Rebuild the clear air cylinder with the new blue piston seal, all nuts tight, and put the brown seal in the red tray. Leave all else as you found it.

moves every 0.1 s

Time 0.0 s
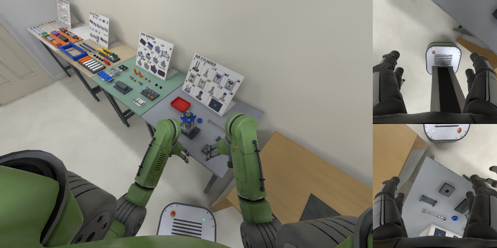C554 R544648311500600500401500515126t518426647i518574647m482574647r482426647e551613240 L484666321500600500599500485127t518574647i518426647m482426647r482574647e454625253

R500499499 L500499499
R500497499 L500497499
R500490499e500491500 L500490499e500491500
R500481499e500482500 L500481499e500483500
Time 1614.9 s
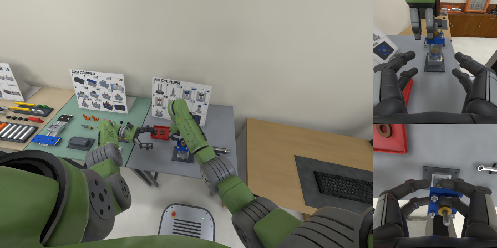C554 R492672351500600500600500503015t518484630i518515631m482516630r482484630e528616283 L454669348595526485485500401073t518544647i518456647m482457647r482544646e428617297

R494499497500457500500m500501501
R493499497501452501500
R494499496501452501500
R495499494500452500500m500499500
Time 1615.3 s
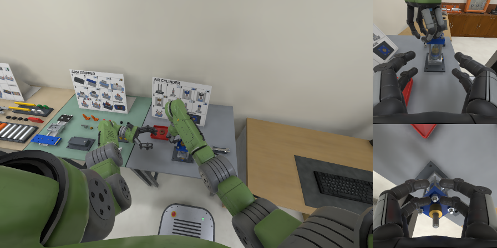C554 R490672351500600500582500558015t518484630i518515631m482516631r482485630e527614282 L454669348595526485485500401073t518544647i518456647m482457647r482544646e428617297

R497499494500462500500
R499499496500480500500
hold
hold
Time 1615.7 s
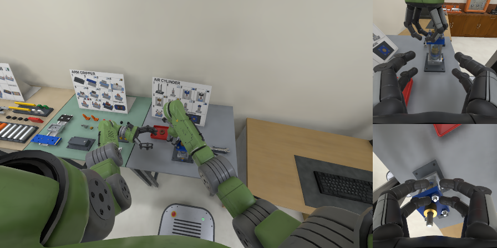C554 R489672350500600500557500582015t518484630i518515631m482515631r482485630e526613282 L454669348595526485485500401073t518544647i518456647m482457647r482544646e428617297

Rt500503500i500497500m500497500r500503500
Rt500505500i500495500m500495500r500505500
R501499499i500495500m500495500
Rt500504500i500495500m500495500r500505500
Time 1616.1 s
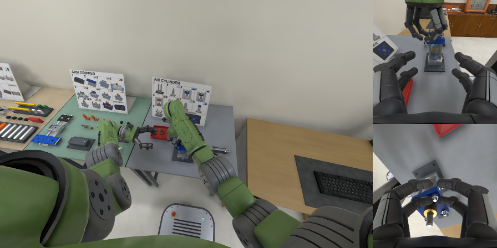C554 R489672350500600500557500582007t518488630i518511631m482512631r482488631e526613282 L454669348595526485485500401073t518544647i518456647m482457647r482544646e428617297

Rt500503500i500495500m500500499r500500499
Rt500503500i500495500m500500499r500500499
Rt500504500i500495500
Rt500504500
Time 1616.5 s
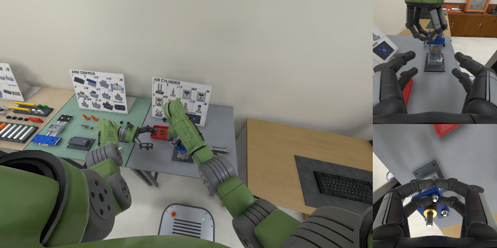C554 R489672350500600500557500582000t518493631i518506631m482512631r482488630e526613282 L454669348595526485485500401073t518544647i518456647m482457647r482544646e428617297

Rt500499500i500499499m500499500
Rt500502498i500494496m500494497r500505498
Rt500502497
Rt500503498i500494497r500506498
R501499499500503500500t500503498i500494497m500493497r500507497
R503499501500519500500t500504498
R505500503500537500500i500493496m500492496r500508496
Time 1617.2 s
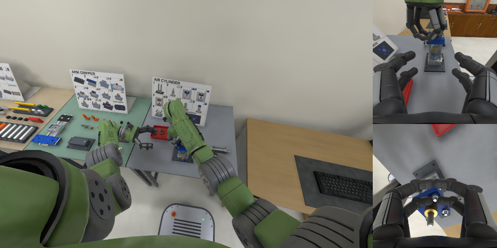C554 R489672350500600500560500580000t518493630i518504630m482512631r482488631e526613282 L454669348595526485485500401073t518544647i518456647m482457647r482544646e428617297

R507500503500546500500t500505497i500492495m500491495r500509495
R508500502501548500500m500490495r500510495
R509500501501549500500t500506496i500491494m500489494r500511494
R509499500500546500500i500490494
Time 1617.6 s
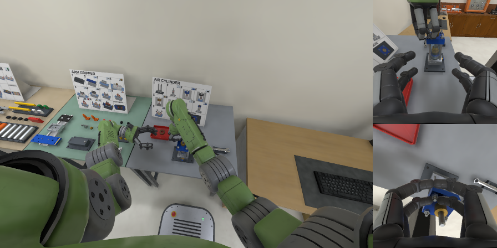C554 R491672351500600500596500527000t518493630i518504630m482511631r482488631e527615283 L454669348595526485485500401073t518544647i518456647m482457647r482544646e428617297

R506500499500529500500t500507496i500489493m500488493r500512493
R503500499500511500500m500487493r500513493
Rt500508495i500488492m500486492r500514492
Ri500488492m500486491r500515491
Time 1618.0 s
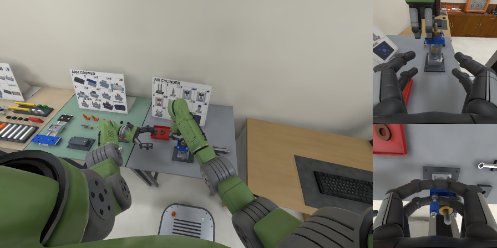C554 R493672352500600500600500492000t518493630i518504630m482511631r482488631e528616283 L454669348595526485485500401073t518544647i518456647m482457647r482544646e428617297

hold
Rt500504497i500493495m500490494r500511494
Rt500497499i500503498m500498497r500503497
Rt500492501i500511501m500504500r500498500
Rt500492501i500511501m500505500r500497500
Rm500505501r500496501
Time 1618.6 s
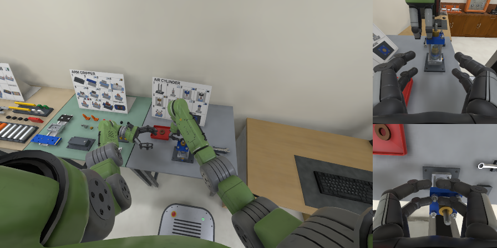C554 R493672351500600500600500492009t518487630i518512630m482513630r482486630e528616283 L454669348595526485485500401073t518544647i518456647m482457647r482544646e428617297

hold
Rr500499500
R500499498501497500500
R498499498501481500500
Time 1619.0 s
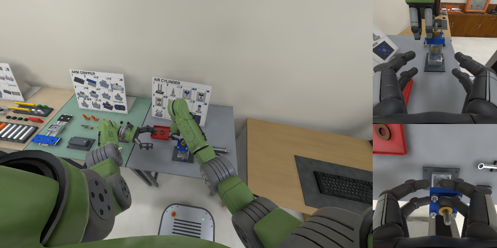C554 R493672351500600500600500493015t518484631i518515630m482515630r482484631e528616283 L454669348595526485485500401073t518544647i518456647m482457647r482544646e428617297

R496499498500463500500
R494499497500453500500
R493499496500452501500
R494500494500452500500
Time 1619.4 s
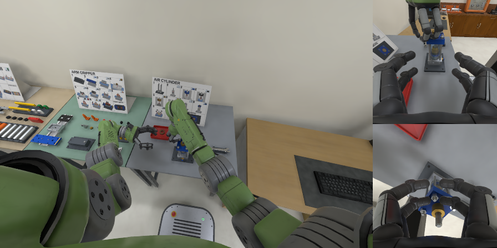C554 R490672351500600500586500551015t518484631i518515630m482516631r482484631e527614283 L454669348595526485485500401073t518544647i518456647m482457647r482544646e428617297

R496499494500455500500m500499500
R498499495500470500500
hold
hold
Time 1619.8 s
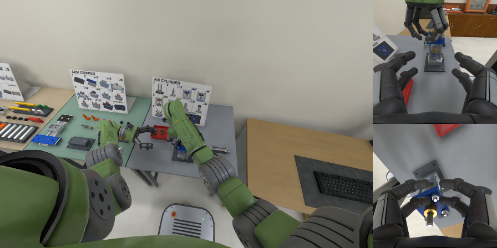C554 R489672349500600500557500583015t518484631i518515630m482515631r482484631e526613282 L454669348595526485485500401073t518544647i518456647m482457647r482544646e428617297

hold
Rt500505500i500495500m500495500r500505500
R501499499
Ri500495500m500495500r500505500
R501499499t500504500i500495500m500500499r500505500
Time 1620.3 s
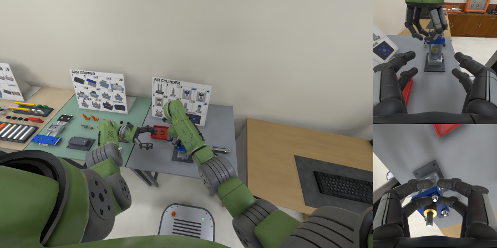C554 R489672350500600500557500582006t518489631i518511630m482512631r482488631e526613282 L454669348595526485485500401073t518544647i518456647m482457647r482544646e428617297

Ri500495500m500500499r500500499
Rt500504500i500495500r500500499
Rt500504500i500496500
Rt500504500
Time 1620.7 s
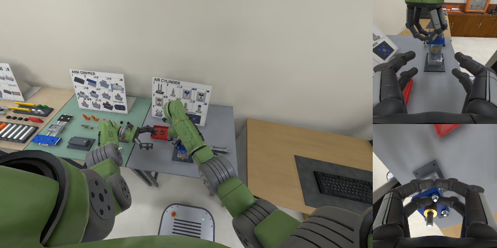C554 R489672350500600500557500582000t518493631i518506631m482512630r482488630e526613282 L454669348595526485485500401073t518544647i518456647m482457647r482544646e428617297

Rt500502498i500495497m500495498r500506498
Rt500501497
Rt500502497i500493496m500494498r500507497
Rt500504498m500493497r500508497
R503499500500510500500t500504498i500493496m500492496r500508496
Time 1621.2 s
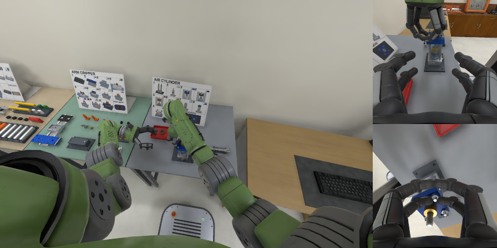C554 R489672350500600500558500582000t518493630i518505630m482512631r482488631e526613282 L454669348595526485485500401073t518544647i518456647m482457647r482544646e428617297

R504499502500529500500t500505498i500493496m500491496r500509496
R506500503500543500500t500505497i500492495m500490495r500510495
R508500503500548500500i500491495r500511495
R508500502501548500500t500506496i500490494m500489494r500512494
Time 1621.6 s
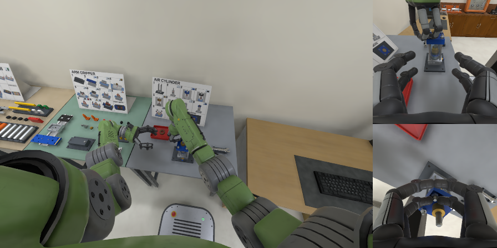C554 R491672351500600499594500535000t518493630i518505630m482512631r482488631e527614283 L454669348595526485485500401073t518544647i518456647m482457647r482544646e428617297

R509500501501549500500m500488494r500513493
R507500500500538500500t500507496i500489493m500487493
R505500499500520500500t500507495i500488492m500487492r500514491
Rt500508495i500487492m500486491r500515491
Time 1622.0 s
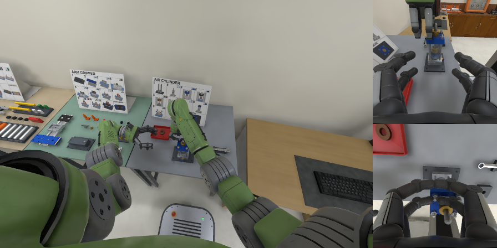C554 R493672351500600500600500491000t518494630i518504630m482511631r482488631e528616283 L454669348595526485485500401073t518544647i518456647m482457647r482544646e428617297

Ri500487492m500485491r500516491
Rt500509494i500486491m500485490r500517490
Rt500507495i500488492m500486491r500515491
Rt500501498i500497496m500493495r500508495
Rt500493500i500508500m500501499r500500498
Rt500491501i500511501m500504500r500497500
Rm500505500r500496500
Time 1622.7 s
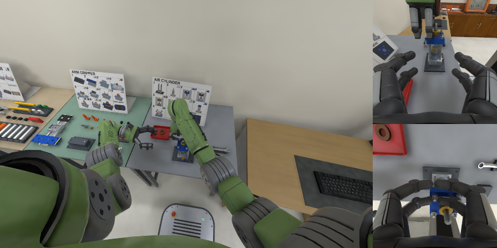C554 R493672351500600500600500491005t518488630i518509629m482512630r482487630e528616283 L454669348595526485485500401073t518544647i518456647m482457647r482544646e428617297

R501499499i500506501
Rm500502500
hold
R499499499500489500500r500501500
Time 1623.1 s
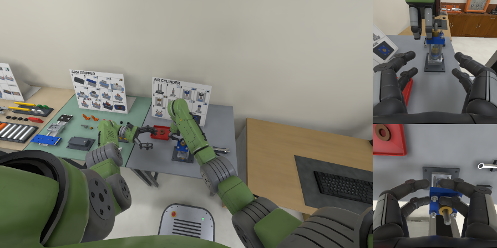C554 R493672351500600500600500492015t518484631i518515631m482515630r482484631e528616283 L454669348595526485485500401073t518544647i518456647m482457647r482544646e428617297

R496499498500471500500r500501500
R494499498500457500500
R494499496500452500500
R494499496500451501500
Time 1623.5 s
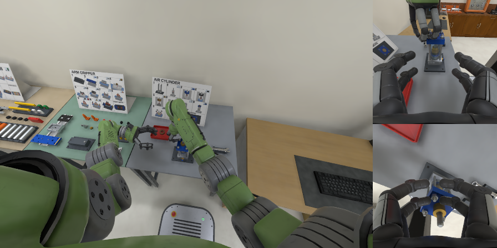C554 R490672351501600500590500543015t518484631i518515631m482516630r482485631e527614283 L454669348595526485485500401073t518544647i518456647m482457647r482544646e428617297

R495499494500451501500
R497499495500462500500
R499499496500480500500
hold
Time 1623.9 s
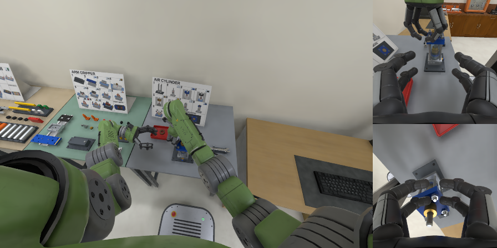C554 R489672350500600500557500582015t518484631i518515631m482516630r482485631e526613282 L454669348595526485485500401073t518544647i518456647m482457647r482544646e428617297

hold
hold
Rt500505500i500495500m500495500r500505500
hold
Rt500505500i500495500m500495500r500505500
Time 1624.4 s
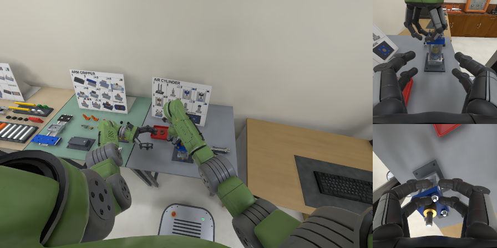C554 R489672350500600500557500582008t518488631i518512631m482513630r482488631e526613282 L454669348595526485485500401073t518544647i518456647m482457647r482544646e428617297

Rt500504500i500495500m500495500r500501500
Rt500503500i500495500m500499500
Rt500504500i500495500m500500499r500500499
Rt500504500i500496500m500500499
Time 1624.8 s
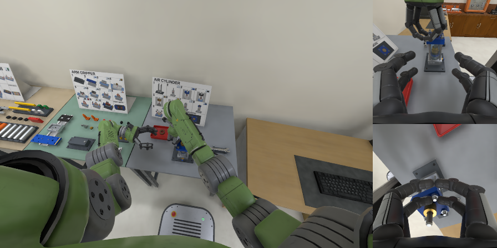C554 R489672350500600500557500582000t518492631i518507631m482511631r482488631e526613282 L454669348595526485485500401073t518544647i518456647m482457647r482544646e428617297

Rt500500499i500499499m500499499r500502499
Rt500504496i500492494m500491495r500510495
Rt500511490i500482485m500480487r500520487
Rt500518485i500474477m500471477r500529477
Rt500518485i500473476m500469474r500531474
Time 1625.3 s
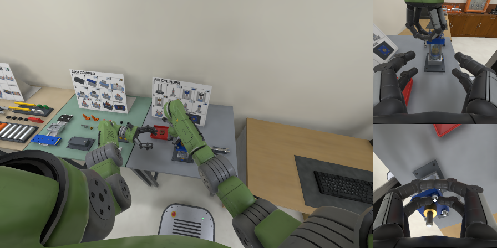C554 R489672350500600500557500582000t518494628i518504628m482511630r482488631e526613282 L454669348595526485485500401073t518544647i518456647m482457647r482544646e428617297

R502500500500510500500t500517486i500473477
R504500502500529500500
R506500503500543500500
R508500502501548500500
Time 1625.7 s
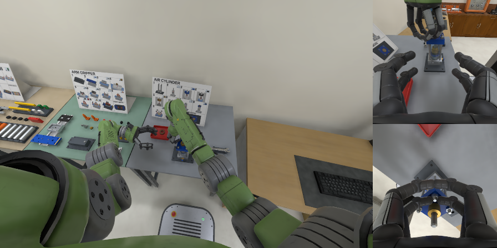C554 R490672351500600499582500558000t518494629i518504629m482511630r482488631e527614283 L454669348595526485485500401073t518544647i518456647m482457647r482544646e428617297

R509500501501549500500
R509500500500549500500
R507500500500538500500
R504500499500519500500
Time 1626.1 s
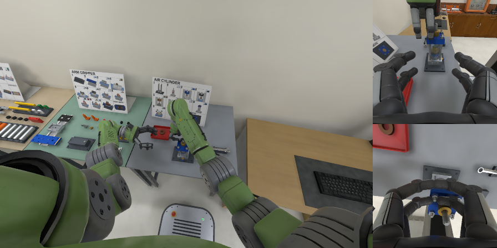C554 R492672351500600500600500502000t518494629i518504629m482511630r482488631e528616283 L454669348595526485485500401073t518544647i518456647m482457647r482544646e428617297

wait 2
Ri500474477
Rt500511491i500481485m500476482r500525482
Rt500500498i500497496m500491494r500510494
Rt500491502i500510502m500503500r500498500
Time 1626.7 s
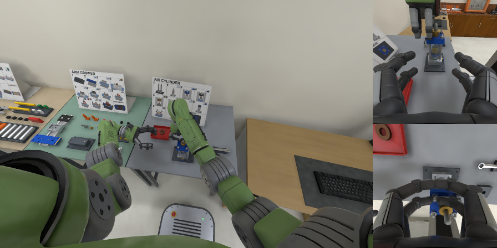C554 R493672352500600500600500492000t518494628i518504628m482511631r482488631e528616283 L454669348595526485485500401073t518544647i518456647m482457647r482544646e428617297

R502500499t500491502i500512502m500505500r500496500
hold
Rr500496500
Rr500499500
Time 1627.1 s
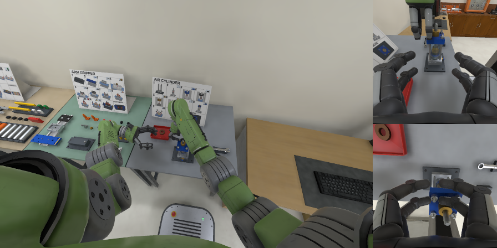C554 R493672351500600500600500492014t518485630i518515630m482514630r482484631e528616283 L454669348595526485485500401073t518544647i518456647m482457647r482544646e428617297

R500499498500497500500
R498499498500481500500m500502501
R495499498501463500500
R494499497501453500500
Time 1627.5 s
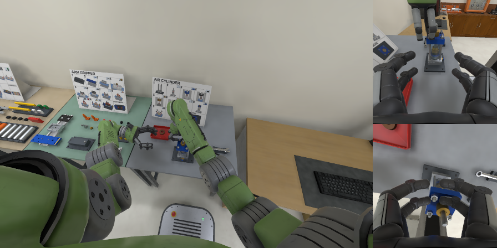C554 R492672351500600500598500518015t518484630i518516631m482516631r482484630e527615283 L454669348595526485485500401073t518544647i518456647m482457647r482544646e428617297

R494499496500452500500
R495499495500452500500m500499500
R496499495500455501500
R498500495500471501500
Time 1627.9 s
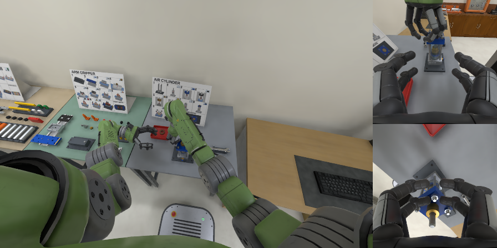C554 R489672350500600500565500576015t518485630i518516631m482516631r482484630e527613282 L454669348595526485485500401073t518544647i518456647m482457647r482544646e428617297

R499499497500488500500
hold
R501499499
Rt500503500i500497500m500497500r500503500
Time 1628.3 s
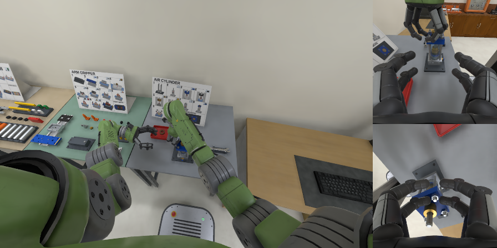C554 R489672350500600500556500583015t518485630i518516631m482515631r482484630e526613282 L454669348595526485485500401073t518544647i518456647m482457647r482544646e428617297

Rt500505500i500495500m500495500r500505500
Rm500495500
Rt500504500i500495500m500495500r500505500
Rt500503500i500495500m500499500r500500499
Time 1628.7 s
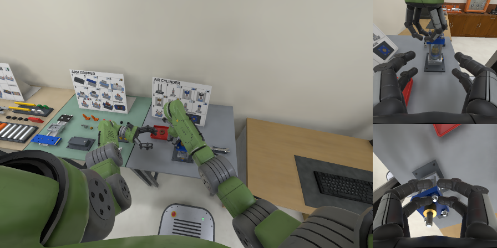C554 R489672350500600500557500582005t518490630i518511631m482512631r482487631e526613282 L454669348595526485485500401073t518544647i518456647m482457647r482544646e428617297

Rt500503500i500495500m500500499r500500499
Rt500504500i500495500
Rt500504500i500496500
Rt500499499i500499499m500499499
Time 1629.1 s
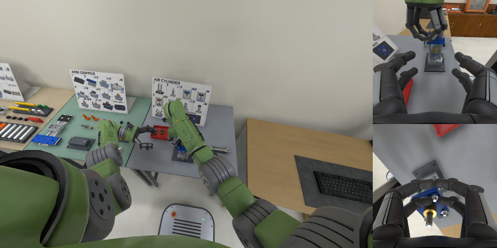C554 R489672350500600500557500582000t518492631i518506631m482512630r482487630e526613282 L454669348595526485485500401073t518544647i518456647m482457647r482544646e428617297

Rt500501497i500495496m500494497r500505498
hold
Rt500503498i500495497m500493497r500506497
R501499499500503500500t500504499i500495497r500507497
R503499501500519500500i500494497m500492497r500508497
R505499502500537500500t500504498i500493497m500491496r500508496
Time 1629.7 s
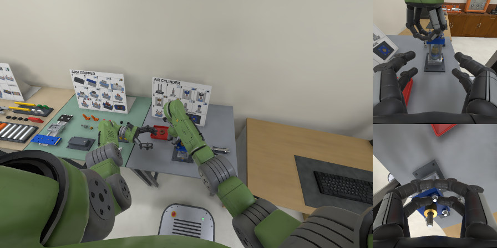C554 R489672350500600500565500576000t518493630i518505629m482511631r482488630e526613282 L454669348595526485485500401073t518544647i518456647m482457647r482544646e428617297

R507500503500547500500t500504497i500492496m500490495r500509495
R508500502500549500500t500505497i500492495m500489494r500510494
R508500501501549500500i500491495r500511494
R508500500501545500500t500506496i500490494m500488493r500512493
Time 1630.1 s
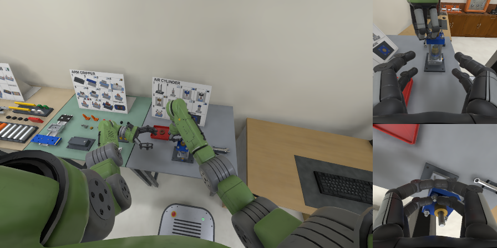C554 R492672351500600500598500518000t518493630i518505630m482511631r482487631e527615283 L454669348595526485485500401073t518544647i518456647m482457647r482544646e428617297

R506500499500529500500i500490493m500487492r500513493
R503500499500512500500t500507496i500489493m500486492r500513492
Rt500508495i500488492m500486491r500514491
Ri500487492m500485491r500515491
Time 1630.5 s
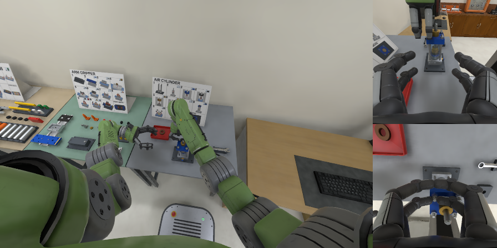C554 R493672351500600500600500491000t518493630i518505630m482511631r482487631e528616283 L454669348595526485485500401073t518544647i518456647m482457647r482544646e428617297

Ri500487491m500484491r500516491
Rt500509494i500486490m500483490r500517490
Ri500485490m500483489
Rt500510493i500485489m500482488r500518489
Ri500484488m500481488r500519488
Rt500511493i500484488m500481487
Ri500483488m500480487r500520487
Rt500511492i500483487m500479486r500521486
Rt500512492i500482487m500479485
Ri500481486m500478485r500522485
Rt500512491i500481485m500477484r500523484
Rt500513490i500480484m500477483
Ri500479484m500476482r500524483
hold
Rt501510493i500484488m500480486r500521487
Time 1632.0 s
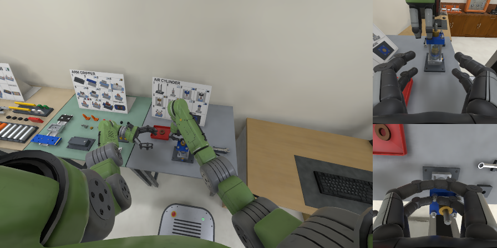C554 R493672351500600500600500492000t518494629i518504629m482511631r482487631e528616283 L454669348595526485485500401073t518544647i518456647m482457647r482544646e428617297

Rt500500498i500497496m500492494r500510494
Rt500492501i500509501m500502499r500499499
Rt500491502i500511502m500505500r500497500
Ri500510502m500506500
